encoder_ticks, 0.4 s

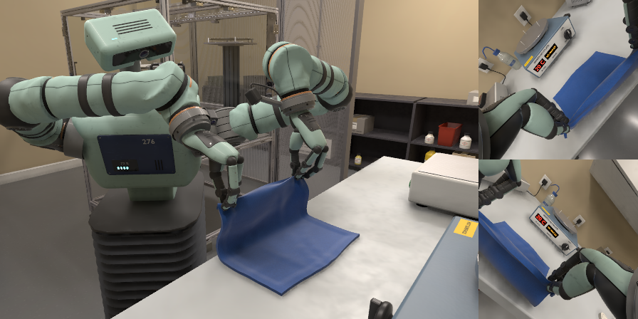R joints 131 16 -76 68 -123 70 -150, 569 233 973, 12 11 -99, 75 64 17, 0, tips 13 29 105, 18 40 105, 3 40 104. L joints -46 112 92 115 136 -122 121, 452 368 973, -19 -16 -97, -74 -63 25, 0, tips 12 -29 105, 18 -38 104, 4 -39 105. Torso joints 93. Camera 1035 221 1181, -96 6 -29, 6 100 0
3544,2229,1182,2820,644,2845,336,0,13,29,105,18,40,105,3,40,104,1524,3324,3093,3356,3593,661,3425,0,12,-29,105,18,-38,104,4,-39,105,93

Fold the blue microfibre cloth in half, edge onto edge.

3496,2158,1181,2709,558,2695,393,0,17,65,85,14,17,91,5,30,99,1476,3380,3038,3157,3607,734,3242,0,18,-67,84,14,-18,92,5,-27,98,93
